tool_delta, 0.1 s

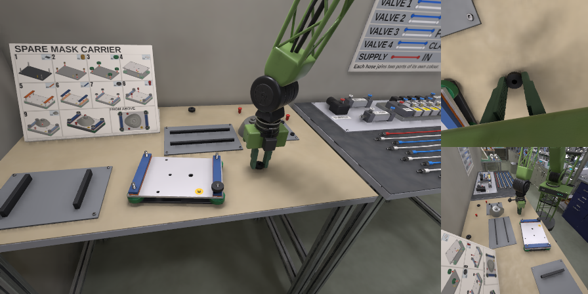R 142 441 521, 0 100 0, 98 0 19, 28. Base. Camera 446, 3 58 81, 100 -6 0

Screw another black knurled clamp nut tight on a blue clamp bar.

R500500494500500500473 B500500500
